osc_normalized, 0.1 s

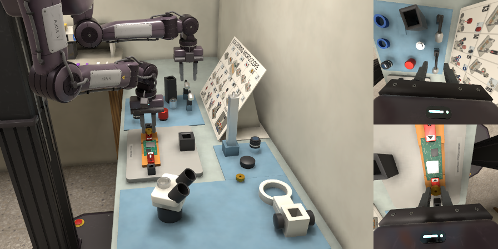R 260 74 55, 0 0 -100, -100 -1 0, 24. L 431 306 149, 0 0 -100, 100 1 0, 40. Base. Camera 269 -968 655, 10 86 -49, 99 -12 -1

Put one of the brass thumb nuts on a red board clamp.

[0.001, 0.002, -0.004, 0.000, 0.000, 0.000, 0.79, 0.000, 0.000, 0.000, 0.000, 0.000, 0.000, 0.27, 0.000, 0.000, 0.000]
